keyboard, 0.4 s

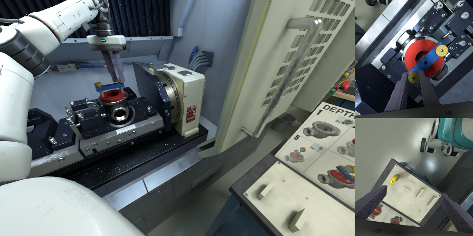R 368 121 -30, 0 100 0, -85 0 52, 128. L -272 183 545, 0 100 0, -99 0 11, 25. Base. Camera 1387, 0 60 80, 100 0 0

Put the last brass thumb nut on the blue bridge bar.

L> z15
